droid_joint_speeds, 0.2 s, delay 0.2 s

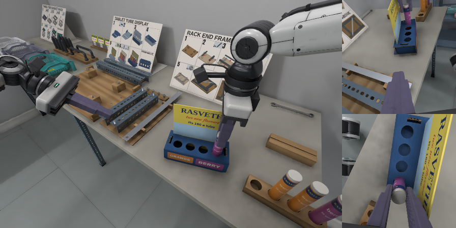R joints 125 14 -124 92 125 -68 154, 460 -59 126, 1 0 -100, 100 -4 1, 27. L joints 69 78 -71 89 -41 71 -85, 472 300 139, 17 -80 -57, -99 -14 -10, 0. Torso joints 276. Base. Camera 152 18 472, 73 16 -67, 22 -98 0

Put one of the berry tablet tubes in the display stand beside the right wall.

[-0.01, -0.02, 0.01, -0.02, 0.02, -0.03, -0.01, 0.67, 0.00, 0.00, 0.00, 0.00, 0.00, 0.00, 0.00, 1.00, 0.000, 0.000, 0.000, 0.00]
